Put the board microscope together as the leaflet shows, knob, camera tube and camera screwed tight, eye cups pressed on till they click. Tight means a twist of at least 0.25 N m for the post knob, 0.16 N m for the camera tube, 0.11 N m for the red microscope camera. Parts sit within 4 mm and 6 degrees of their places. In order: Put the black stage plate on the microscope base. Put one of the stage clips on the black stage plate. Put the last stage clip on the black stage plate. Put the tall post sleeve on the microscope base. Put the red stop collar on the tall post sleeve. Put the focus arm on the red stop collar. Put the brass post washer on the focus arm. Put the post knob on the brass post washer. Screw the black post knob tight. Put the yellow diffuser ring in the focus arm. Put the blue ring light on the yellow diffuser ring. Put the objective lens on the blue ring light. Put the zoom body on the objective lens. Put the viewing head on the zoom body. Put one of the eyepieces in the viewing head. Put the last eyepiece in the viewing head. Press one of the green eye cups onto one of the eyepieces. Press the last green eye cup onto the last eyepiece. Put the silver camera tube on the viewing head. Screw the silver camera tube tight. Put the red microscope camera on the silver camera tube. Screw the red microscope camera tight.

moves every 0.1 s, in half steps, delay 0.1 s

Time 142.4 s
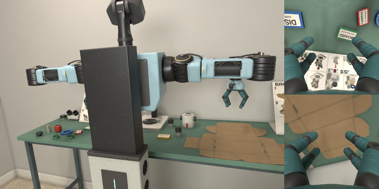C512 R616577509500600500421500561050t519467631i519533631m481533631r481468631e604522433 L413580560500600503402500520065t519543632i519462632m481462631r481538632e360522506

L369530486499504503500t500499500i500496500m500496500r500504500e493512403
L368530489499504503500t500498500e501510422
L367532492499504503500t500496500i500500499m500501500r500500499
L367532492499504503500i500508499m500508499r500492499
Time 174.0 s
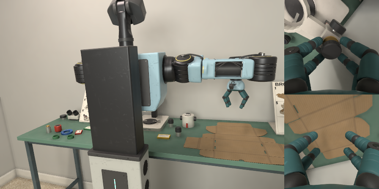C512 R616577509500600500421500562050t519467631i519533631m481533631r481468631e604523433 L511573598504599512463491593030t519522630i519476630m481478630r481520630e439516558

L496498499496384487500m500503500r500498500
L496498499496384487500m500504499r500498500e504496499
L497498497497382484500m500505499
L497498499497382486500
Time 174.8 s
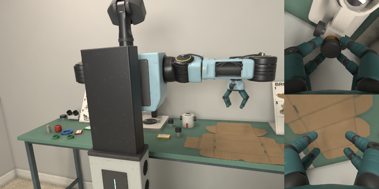C512 R617577509500600500421500562050t519467631i519533631m481533631r481468631e604523433 L511573598504599511404506475029t519522630i519476630m481480630r481518630e440517558

L497498497494386487500m500505499
L498498501486394496500
L499498503476410504500t499497501i500504501m500500501r500498501
L501498502478442505500m500498501
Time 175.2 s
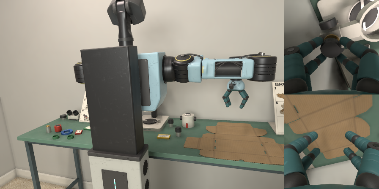C512 R616577509500600500421500562050t519467631i519533631m481533631r481468631e604522433 L511573598502600507442507419029t519522630i519476630m481483630r481518630e441517558

Lt499502501m500496501r500498501
Lt500499500i500501500m500499501r500501501
Lt500493498i500509497m500510497r500492497
Lt500488496i500516494m500518494r500485494
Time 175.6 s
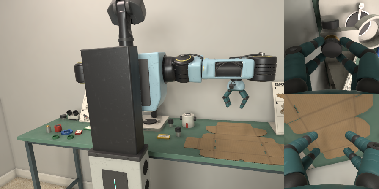C512 R616577509500600500421500562050t519467631i519533631m481533631r481468631e604522433 L511573598499600500458499409026t519522631i519479631m481480631r481517631e447518556

Lt500488496i500517493m500517493r500484493
Li500517494m500514494
Li500516494m500513495
hold
L497498497501504497500
L497498497499528498500
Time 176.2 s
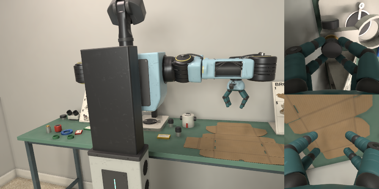C512 R616577509500600500421500562050t519467631i519533631m481533631r481468631e604522433 L511573598499600500457499410021t519519630i519481630m481485630r481515630e447518556

L497498499500556500500e503496497
L497498499500586500500
L497498497500604500500i500517493m500514494r500485494
L497498497500614500500t499488495i500519492m500516493r500483492
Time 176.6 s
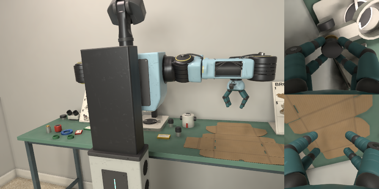C512 R616577509500600500421500562050t519467631i519533631m481533631r481468631e604522433 L511573598500600500427500431021t519519630i519481630m481485630r481515630e446517556

L497498497500616500500t499487495i500522491m500519492r500481491e501498497
L495498497500618500500t499486495i500523490m500520491r500480491
L495498497500618500500
L495498497500618500500
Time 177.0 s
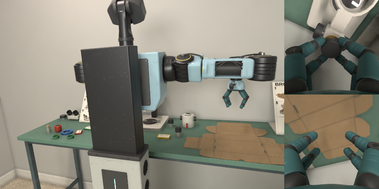C512 R617577509500600500421500562050t519467631i519533631m481533631r481468631e604522432 L511573598500600500400500496020t519518630i519481630m481485630r481514630e446517557

L494498496500618500500
L494498496500618500500e508498499
L492498496501618502500
L492498496501616502500
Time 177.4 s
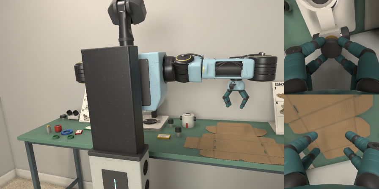C512 R617578509500600500421500562050t519467631i519533631m481533631r481468631e604522432 L512573598500600500423500564020t519518630i519481630m481485630r481514630e446518557

L492498496501616502500
L491498497500618500500
L491498499500616500500e508498499
L491498499500606500500
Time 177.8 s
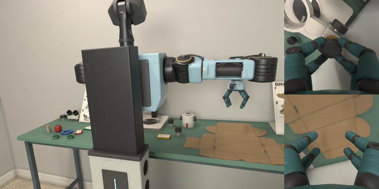C512 R617577509500600500421500562050t519467631i519533631m481533631r481468631e604523432 L512573598500600500485500599020t519518630i519481630m481485630r481514630e446518557

L491498499501588502500
L491498499501558502500
hold
hold
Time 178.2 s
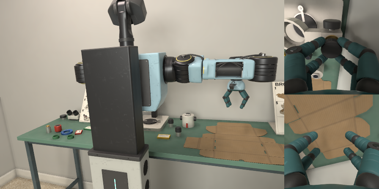C512 R617577509500600500421500562050t519467631i519533631m481533631r481468631e604523432 L512573598500600500533500594020t519518630i519481630m481485630r481514630e447518556

L490498501
hold
L490498501502498499500t500490496i500518493m500515493r500485494
L489498499506498498500t500497499i500506498m500505498r500495498
L489498497511498496500t500501500i500499500m500499500r500501500
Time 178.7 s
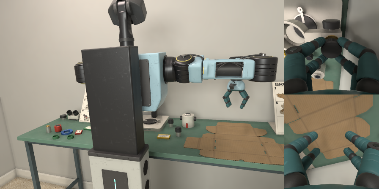C512 R617577508500600500421500562050t519467631i519533631m481533631r481468631e604523433 L512573598500600500535500594021t519518630i519481630m481485630r481514630e446518556

L489498497515498495500t500503500i500497500m500497500r500503500
L489498497515494495500t500504500i500495500m500495500r500504500
L491500499511470494500t500506500i500493500m500491500r500508500
L492500501508442491500t500506500i500496500m500490500r500509500
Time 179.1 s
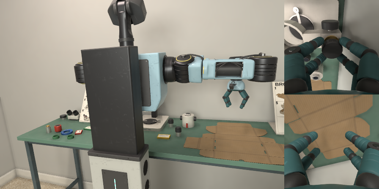C512 R617577509500600500421500562050t519467631i519533631m481533631r481468631e604523433 L511573598503600509533491594028t519522630i519478631m481481630r481519631e441518558

L496500499503414489500t500502500m500491501r500508500e496498501
L497498499498396488500m500497501
L499498496496386487500m500500501r500501501
L497500497496384487500r500499500e504500499
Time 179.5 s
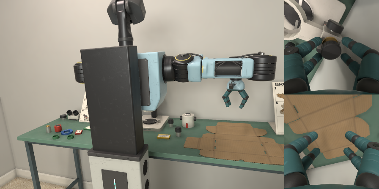C512 R616577509500600500421500562050t519467631i519533631m481533631r481468631e604522433 L511573598504599512481489597035t519526631i519475631m481473631r481528631e439517558

L497500499496384487500r500498500
L496498499495384485500t500500501
L497496499495384485500r500499500
L497498499496384487500e501498497
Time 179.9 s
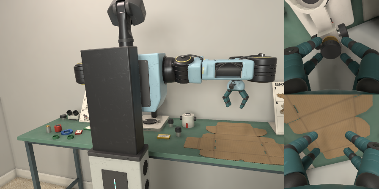C512 R617577509500600500421500562050t519467631i519533631m481533631r481468631e604523433 L511573598504599512420496560034t519525631i519475631m481474631r481526631e439518558

L497500499496384487500
L497500499496384487500
L497500499496384487500
L497498497496384487500
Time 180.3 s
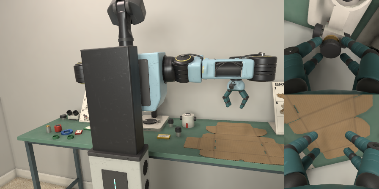C512 R616577509500600500421500562050t519467631i519533631m481533631r481468631e604523433 L511573598503599511400504493034t519525631i519475631m481474631r481526631e439518558

L497498497497384486500e502498499
L497498499496386487500
L497498503485396494500
L499498503475412502500t500494500i500504501m500505500r500496501
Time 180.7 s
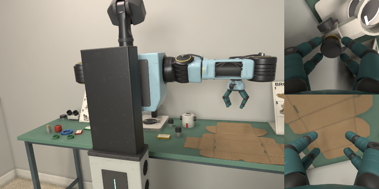C512 R616577509500600500421500562050t519467631i519533631m481533631r481468631e604523433 L511573598503599512424510436034t519525631i519475631m481474631r481526631e440518558

L499500503478444503500
L499500498488472502500t500494500m500505500r500495500
Lt500499500i500505500m500505500r500494500
Li500506500m500505500r500494500
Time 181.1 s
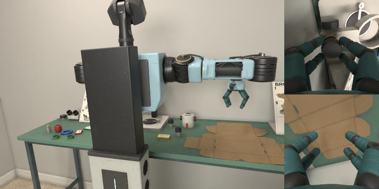C512 R617577509500600500421500562050t519467631i519533631m481533631r481468631e604523433 L511573598500600499457499410026t519520632i519478631m481479631r481522631e446519557

Li500506500m500505500r500494500
Li500501500m500505500r500494500
Li500500499m500506499r500499499
Lt500494498i500508497m500506498r500493497
Lt500488496i500518493m500514494r500485493
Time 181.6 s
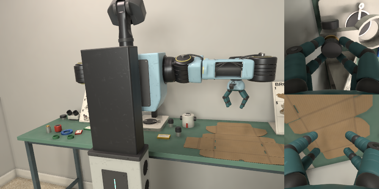C512 R617577509500600500421500562050t519467631i519533631m481533631r481468631e604523433 L511573598500600500457500410025t519521632i519479632m481483632r481518632e446519557

L497498499500506500500t500487495i500521492m500517492r500481492
L497498499500528500500
L497498499500558500500
L497496497500586500500m500515494e501498497
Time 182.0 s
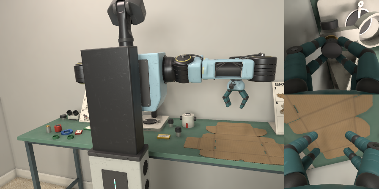C512 R616577509500600500421500562050t519467631i519533631m481533631r481468631e604523433 L511574598500600500448499415020t520518630i519482631m481485630r481515630e446519556

L497496497500604500500t499489496i500521492m500516493
L497498497500612500500t499487495i500523490m500518492r500481491
L495498497500616500500t499486495i500525489m500520491r500478490
Re501500504 L495496497500618500500t499485494i500526488m500521490r500477489e504496499
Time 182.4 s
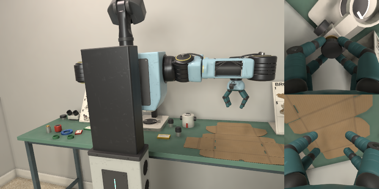C512 R617577509500600500421500562050t519467631i519533631m481533631r481468631e604522432 L511574598500600500408500461020t520518630i519482631m481486630r481515630e446519557

L495496497500618500500r500478490
L495496497500618500500i500526489m500522490
L494496496500616500500
L494496496500616500500
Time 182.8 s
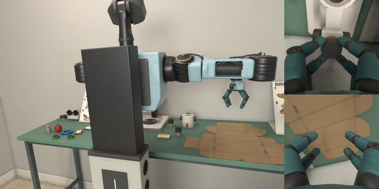C512 R617577509500600500421500562050t519467631i519533631m481533631r481468631e604522432 L511574598500600500406500533019t520517630i519482631m481486630r481514630e446519557

Re503498503 L492498496500616500500e506496498
L492498496500618500500
L492496496501618502500
L491496499501618502500
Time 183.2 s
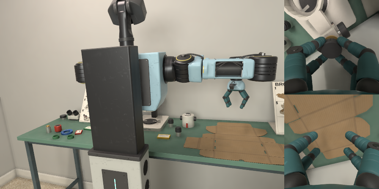C512 R617578509500600500421500562050t519467631i519533631m481533631r481468631e604522432 L512574598500600500451500587019t520517630i519482631m481486630r481514630e446519557

L491498499500614500500t499486495i500527488
L491498499500604500500
L491498499502588499500e503496501
L490498501502558499500
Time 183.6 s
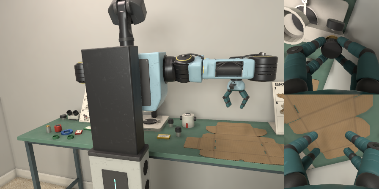C512 R617577508500600500421500562050t519467631i519533631m481533631r481468631e604522432 L512574598500600499517501599019t520517630i519482631m481486630r481514630e446520556

hold
hold
hold
hold
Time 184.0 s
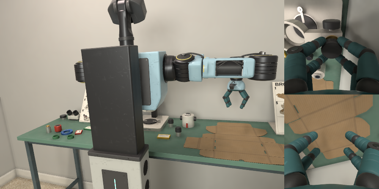C512 R617578508500600500421500562050t519467631i519533631m481533631r481468631e604521433 L512574598500600500535500594019t520517630i519482631m481486630r481514630e446519557

L490496501506498500500t499493497i500514495m500511495r500488495
L489496499512498498500t500501500i500501500m500501500r500501500
L489498497515498495500t500502500i500498500m500498500r500502500
L489498497515494493500t500504500i500496500m500496500r500504500
L489498499512468492500t500506500i500493500m500490500r500508500
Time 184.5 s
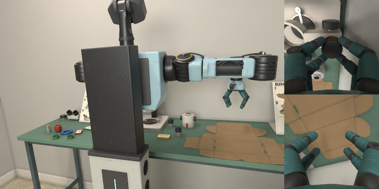C512 R617578509500600500421500562050t519467631i519533631m481533631r481468631e604521433 L512574598501600505535495594023t520520631i519481631m481485631r481517631e443519557

L492498501508434491500t499507500i500493499m500488500r500509499
Re501500504 L496498499503402489500t499504500i500496499m500489500r500508499e498498501
L497498499497382486500t499501500m500494500
L499498498495372485500m500499500r500501500
